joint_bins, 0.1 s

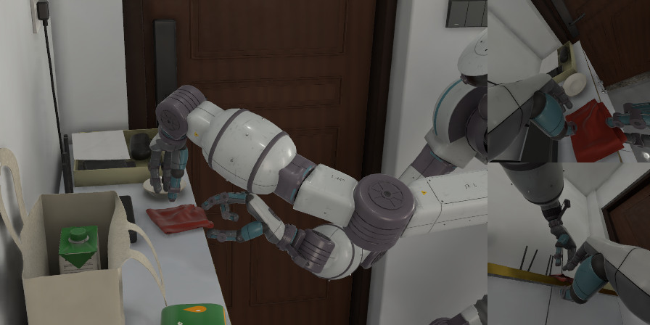R joints 64 11 -44 106 104 64 -89, 839 -11 958, 98 -13 -17, 12 -33 94, 25, tips 21 28 153, 22 93 154, 9 54 93. L joints 122 14 -62 57 90 -78 -35, 936 -50 1027, 7 3 -100, -27 96 1, 34, tips 21 -31 153, 30 -85 155, 6 -85 154. Torso joints 307. Camera 1044 1404 1679, -18 -91 -37, -98 19 1

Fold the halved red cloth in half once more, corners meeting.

128 128 128 128 128 128 128 45 128 129 128 128 127 128 128 128 128 128 128 128 128 128 128 128 72 128 128 128 128 128 128 128 128 128 128
